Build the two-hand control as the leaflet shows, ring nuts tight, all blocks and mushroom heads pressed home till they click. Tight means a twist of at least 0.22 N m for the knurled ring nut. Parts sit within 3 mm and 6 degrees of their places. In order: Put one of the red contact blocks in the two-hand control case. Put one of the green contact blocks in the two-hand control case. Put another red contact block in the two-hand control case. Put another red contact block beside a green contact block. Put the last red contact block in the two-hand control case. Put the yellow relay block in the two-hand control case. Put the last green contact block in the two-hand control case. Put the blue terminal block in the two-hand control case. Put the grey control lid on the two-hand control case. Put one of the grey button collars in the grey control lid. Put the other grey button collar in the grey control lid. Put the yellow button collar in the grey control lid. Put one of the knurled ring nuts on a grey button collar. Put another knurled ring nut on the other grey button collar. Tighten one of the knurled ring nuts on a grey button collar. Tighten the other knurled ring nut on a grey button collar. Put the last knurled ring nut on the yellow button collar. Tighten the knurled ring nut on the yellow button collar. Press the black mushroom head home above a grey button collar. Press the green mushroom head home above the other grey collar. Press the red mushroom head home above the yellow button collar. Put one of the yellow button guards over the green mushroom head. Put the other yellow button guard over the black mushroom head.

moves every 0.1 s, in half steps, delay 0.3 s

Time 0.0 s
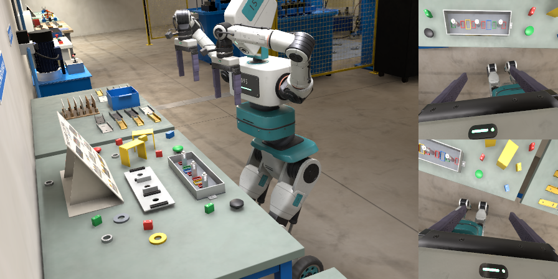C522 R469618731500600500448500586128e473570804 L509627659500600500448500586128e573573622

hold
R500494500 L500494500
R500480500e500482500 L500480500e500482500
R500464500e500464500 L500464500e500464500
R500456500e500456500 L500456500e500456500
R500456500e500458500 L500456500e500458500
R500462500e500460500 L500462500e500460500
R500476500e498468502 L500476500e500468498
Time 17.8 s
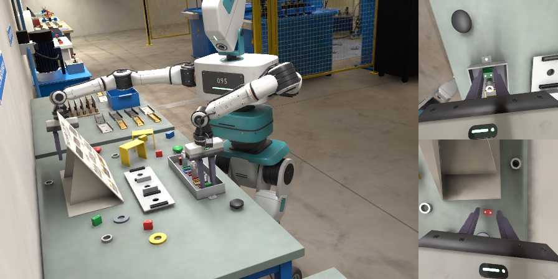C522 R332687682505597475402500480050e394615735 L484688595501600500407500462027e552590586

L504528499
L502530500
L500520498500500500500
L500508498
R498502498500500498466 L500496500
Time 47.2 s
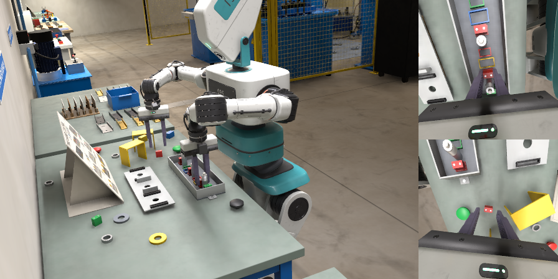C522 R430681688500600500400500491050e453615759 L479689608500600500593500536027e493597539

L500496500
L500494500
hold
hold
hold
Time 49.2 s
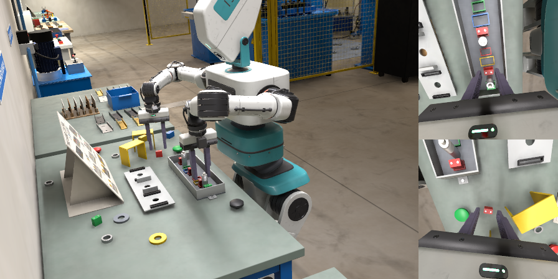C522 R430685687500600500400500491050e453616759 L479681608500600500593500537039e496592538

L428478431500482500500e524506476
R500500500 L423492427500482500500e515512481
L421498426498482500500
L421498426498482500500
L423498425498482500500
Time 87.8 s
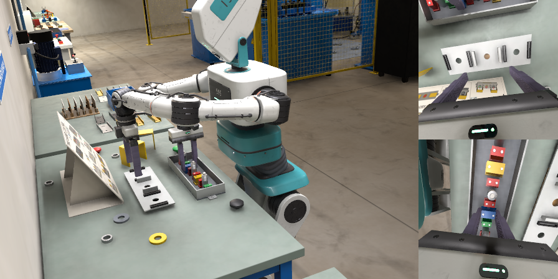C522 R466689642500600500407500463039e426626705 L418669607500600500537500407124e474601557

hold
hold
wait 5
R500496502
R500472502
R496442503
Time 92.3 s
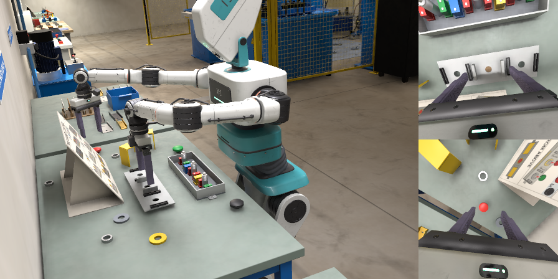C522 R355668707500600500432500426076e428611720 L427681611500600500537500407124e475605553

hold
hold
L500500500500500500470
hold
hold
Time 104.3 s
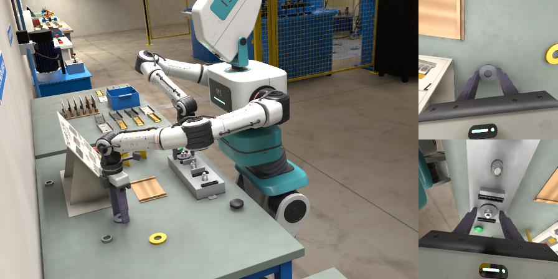C522 R460680656484591539407500462065e431587685 L411692562500600500561500421053e483614540

R486476541498534498500 L583474547502466498500
R487486543500538500500 L585478547501464496500
R487492543500538500500 L585480547500464498500e523478482
R487494545500538500500 L585480547500464498500e525476482
R487494545498538500500 L585478547502464498500e520482487
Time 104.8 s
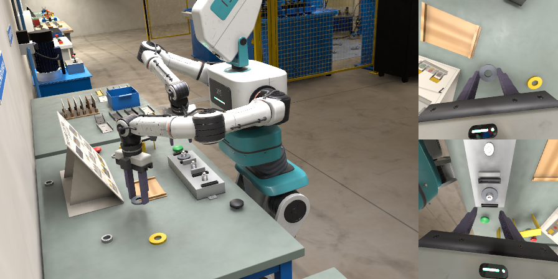C522 R458667662492591540402500481065e432581699 L429681572499600500579501439053e492606530

R487494543498538500500 L585478547502466498500e517480491
R487494543500536502500 L585480547502466498500e512480496
R487496543500536502500 L585480549501464496500e506478501
R486496541498538500500 L585478549501464496500
R485494543498538500500 L585482549500466498500
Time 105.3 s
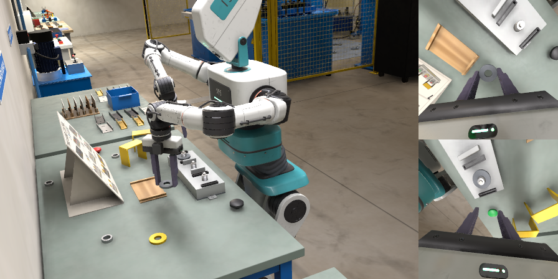C522 R454665674508592538402501518056e434583720 L452675585499600500595501469053e498600526

R485494543500536502500 L585488549500466498500
R484496541500536502500e532514558 L571504541502470498500
R484496541500538502500 L547524527502480498500
R484494539500538502500 L525530514502490498500
R484496541500536502500 L509524505
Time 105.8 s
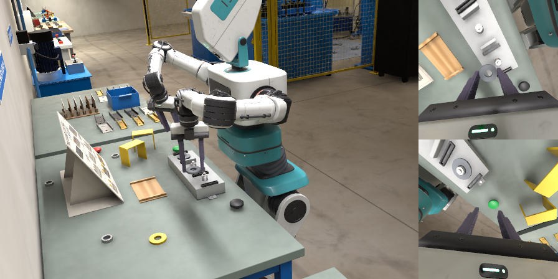C522 R450664686520593532414501552056e441588739 L475670598499600499600501502053e499593527

R484496541498536502500 L502514502
R486494541498536502500 L500506500
R484494541500538502500 L500502500
R484496539500538502500
R482496539500536502500
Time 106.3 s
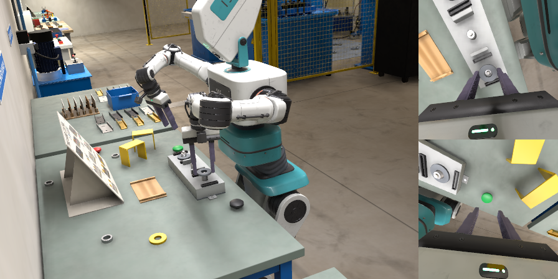C522 R446663698528593521438501579056e451595754 L482676602500600500599500512053e496595529

R482496541500536502500
R484496541500536502500
R482494539502536502500
R482494539502538502500
R482496539500538502500
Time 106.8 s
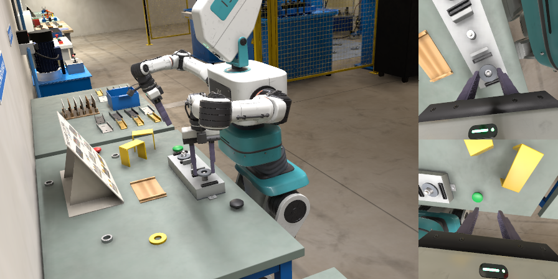C522 R441661709532594509471501596056e462605764 L482676602500600500599500512053e496595529

R483496535500532502500
R490498524502522502500
R492498515502514500500
R492498515500512500500
R492500515500514502500
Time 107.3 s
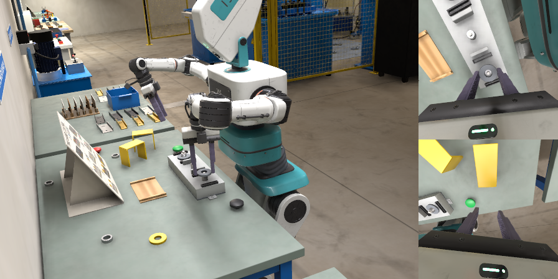C522 R436660720532595497505501600056e470613769 L482676602500600500599500512053e496595529

R493498517500516502500e513498506 Le502500500
R488496526500524502500e515496508
R483496535502532502500e522500509
R490498524500520500500e513500506
R497500507500506500500
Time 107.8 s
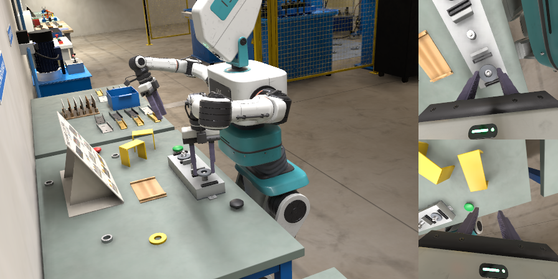C522 R435659723531595494518501598056e473614770 L482676602500600500599500512053e496595529

hold
hold
L500500500
L500504498
L500508498
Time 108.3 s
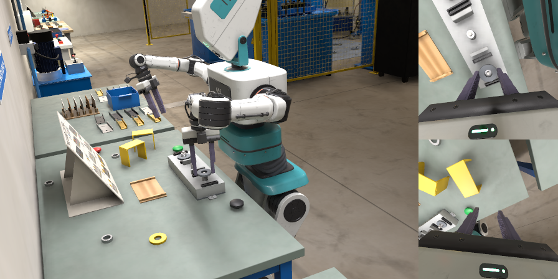C522 R432659729529595489534500594056e476614771 L482676602500600500599500512053e496595529

L500512500
L500516500
L500520500
L500522500
L500520500
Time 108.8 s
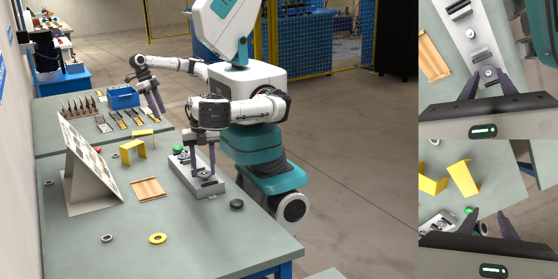C522 R432659729529595489534500594056e476614771 L482678602500600500599500512053e495596529

L500512500
hold
hold
L500504500500498500513
hold
L500504500500500500500
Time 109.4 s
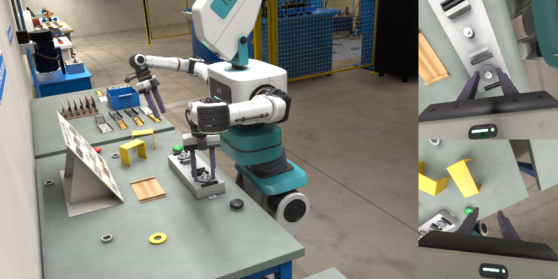C522 R432659729529595489534500594056e476614771 L482682601500600500599500512053e494599529

hold
hold
hold
L500482500
L500450500
L491438479500500500511
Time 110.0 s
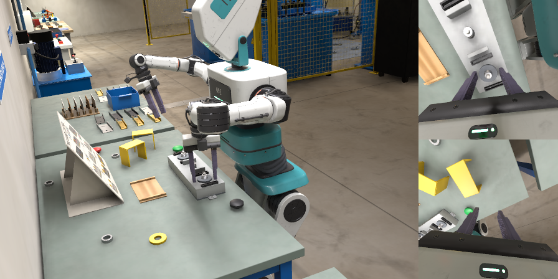C522 R432659729529595489534500594056e476614771 L482682601500600500599500512066e494599529

L475450445
L463474419
L457496408
L456508404e563516461
L456510404
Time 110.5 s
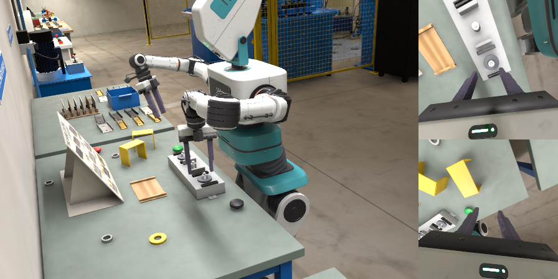C522 R432659729529595489534500594056e476614771 L478671594500600500599500512066e501595524

L454510404
L454512402
L454512402
L456512404
L454512404
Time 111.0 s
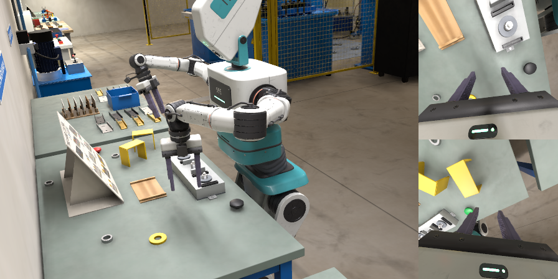C522 R432659729529595489534500594056e476614772 L466673567500600501599499512077e518600514

L454512404e502502500
L454514404
L454518406
L461528421
L473540448
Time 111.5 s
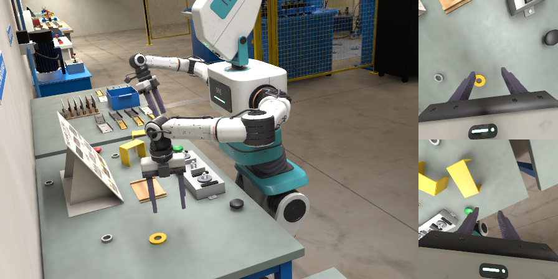C522 R432659729529595489534500594056e476614772 L454676540501600501599499512077e523603512

L484540474
L492530491
L498516498
L500506502
hold
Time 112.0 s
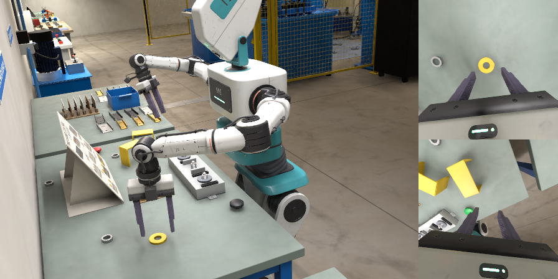C522 R432659729529595489534500594056e476614771 L447684525501600501599499512077e520607513

hold
hold
hold
L496512511
L493524521
L493530519
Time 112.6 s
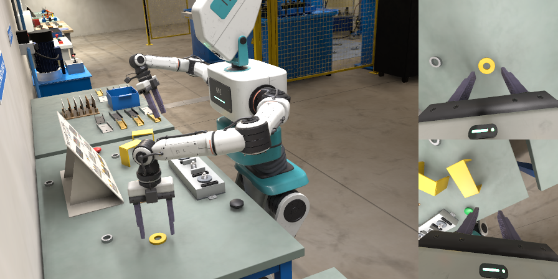C522 R432659729529595489534500594056e476614771 L446686525500600500599500512077e520608513

L496530513
L499520506
hold
L500500500
L500500500500500500465
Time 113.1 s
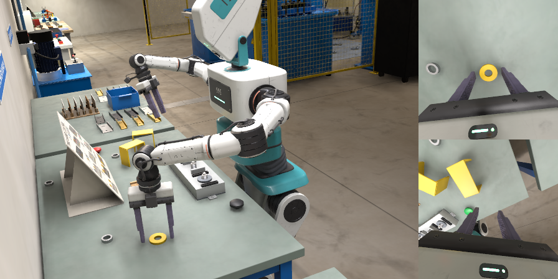C522 R432659729529595489534500594056e476614771 L445693528500600500599500512077e517610514

hold
hold
hold
hold
hold
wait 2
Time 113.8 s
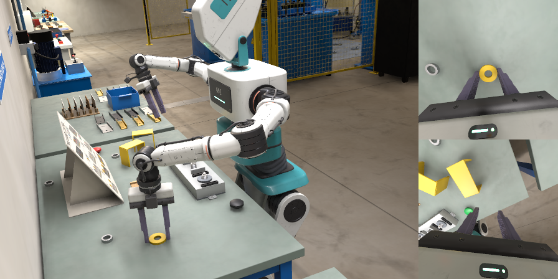C522 R432659729529595489534500594056e476614771 L445693529500600500599500512053e517611514

L505472517e504482499
L510448539e506474499
R500500502 L517450568e500474502
L525464589
L526474599
L527478603
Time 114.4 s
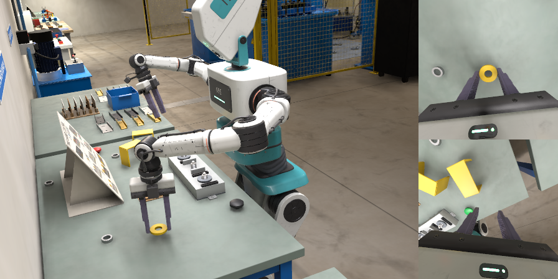C522 R432659729529595489534500594056e476614771 L446686534499600500599501513053e518608513

L527482603
L527482603e466482518
L527482603e459480523
L527482603e454482528
L527482603e449482535
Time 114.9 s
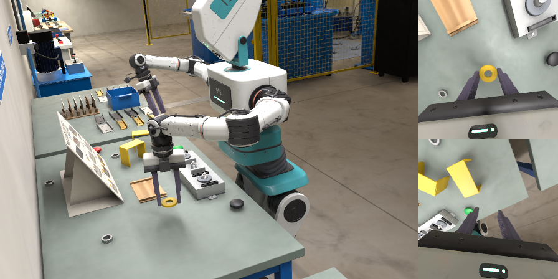C522 R432659729529595489534500594056e476615771 L454679562500600499599500513053e513604516

L526480601e446482541
L527480603e445482545
L527482603e442480556
L527482603e442480564
L526482601e444478570
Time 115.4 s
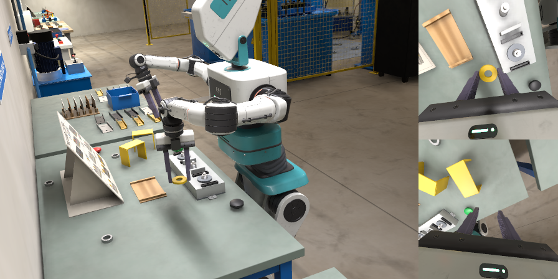C522 R432659729529595490534500594056e476614771 L461674591500600499599500513053e500598525

L526486601e447480575
L526492597e452488579
L520512576e464500563
L512530549
L505532521
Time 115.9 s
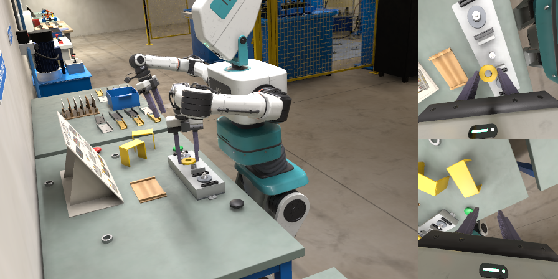C522 R432659729529595490534500594056e476614771 L468670619500600499599500512053e483592544

L501522506
L500510500
hold
hold
hold
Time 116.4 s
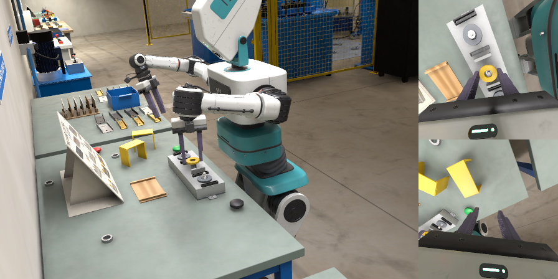C522 R432659729529595489534500594056e476614771 L471676628500600500599500513053e477594555

L500500500
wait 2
L500502500
L502504500
L502508500
L500512500
L500518500
L500520500
L500520500
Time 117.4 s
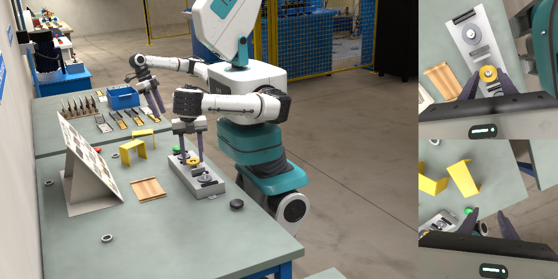C522 R432659729529595489534500594056e476614771 L471677628500600500599500512053e477595555

L500520500
L500512500
L500504500
hold
hold
